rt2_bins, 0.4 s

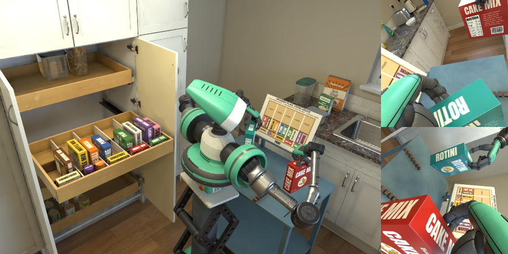R 419 -202 1196, 51 0 -86, -1 100 -1, 46, tips 14 16 124, 24 77 125, 6 77 125, -10 43 56, -22 42 51. L 422 203 1191, -11 -9 -99, -65 76 0, 46, tips 15 -16 124, 24 -77 125, 6 -77 125, -10 -42 56, -22 -41 51. Base. Camera -797 -1000 2153, 47 73 -50, 85 -52 4

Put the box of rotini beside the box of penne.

0 128 128 128 128 128 128 171 128 128 128 128 128 128 128 128 128 128 128 128 128 128 128 128 128 128 128 128 128 170 128 128 128 128 128 128 128 128 128 128 128 128 128 127 127 120 136 140
